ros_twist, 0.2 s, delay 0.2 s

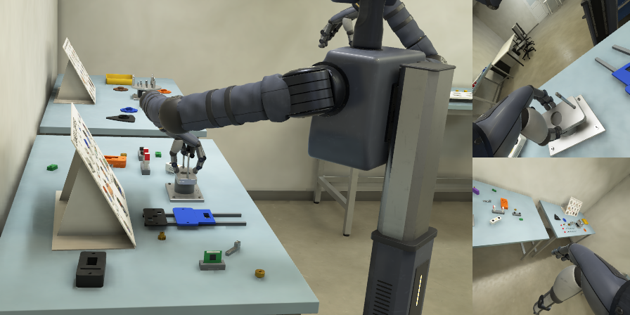R 376 -458 1293, 0 0 -100, 100 0 0, 96, tips 15 -12 123, 21 106 124, 4 106 125, -13 107 122, -28 104 102. L 554 53 929, 0 -2 -100, 63 78 -1, 40, tips 14 -19 124, 23 -73 125, 7 -75 125, -10 -41 59, -22 -41 54. Base. Camera -668 1478 1490, 57 -78 -27, -79 -61 8

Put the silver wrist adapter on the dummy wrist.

right_twist: {linear: {x: 0.000, y: 0.000, z: 0.000}, angular: {x: 0.00, y: 0.00, z: 0.00}}
right_gripper: {position: 0.096}
right_thumb: {thumb_x: 0.000, thumb_y: 0.000, thumb_z: 0.000}
right_index: {index_x: 0.000, index_y: 0.000, index_z: 0.000}
right_middle: {middle_x: 0.000, middle_y: 0.000, middle_z: 0.000}
right_ring: {ring_x: 0.000, ring_y: 0.000, ring_z: 0.000}
right_little: {little_x: 0.000, little_y: 0.000, little_z: 0.000}
left_twist: {linear: {x: 0.000, y: 0.000, z: 0.000}, angular: {x: 0.00, y: 0.00, z: 0.00}}
left_gripper: {position: 0.053}
left_thumb: {thumb_x: 0.004, thumb_y: 0.012, thumb_z: 0.000}
left_index: {index_x: 0.000, index_y: 0.000, index_z: 0.000}
left_middle: {middle_x: -0.001, middle_y: 0.007, middle_z: 0.000}
left_ring: {ring_x: 0.000, ring_y: -0.001, ring_z: 0.010}
left_little: {little_x: 0.002, little_y: 0.001, little_z: 0.009}
cmd_vel: {linear: {x: 0.000, y: 0.000}, angular: {z: 0.00}}
